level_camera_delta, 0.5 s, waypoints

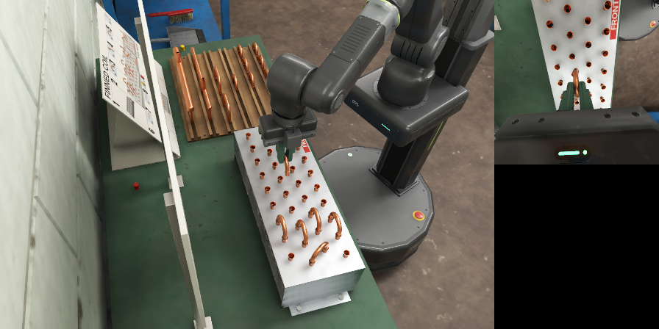R 90 723 603, 2 100 1, 97 -3 26, 9. Base. Camera 926, 1 78 62, 100 -1 0

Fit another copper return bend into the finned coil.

R513527433498501502491 B500500500
